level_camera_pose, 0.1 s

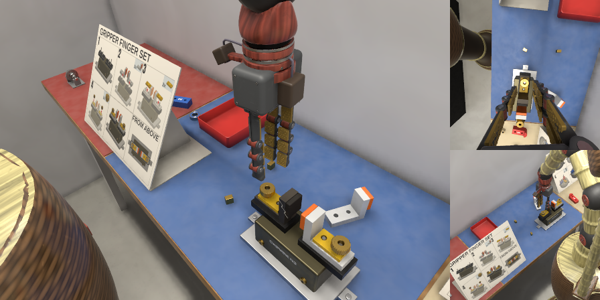R 39 357 374, 0 100 0, 67 0 75, 37. Camera 554, -6 66 75, 100 9 0
R510589344500600500567500575037

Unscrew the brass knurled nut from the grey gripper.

R509593343
